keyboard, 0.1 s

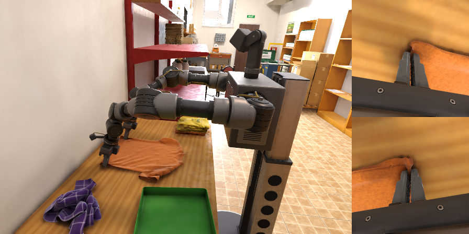R -285 598 1172, -27 96 3, 13 0 99, 5. L -321 597 884, -28 96 4, 12 0 99, 4. Base. Camera 1414, 2 36 93, 100 -4 0

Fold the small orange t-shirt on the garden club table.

R> s1 z2 L> w1 z2
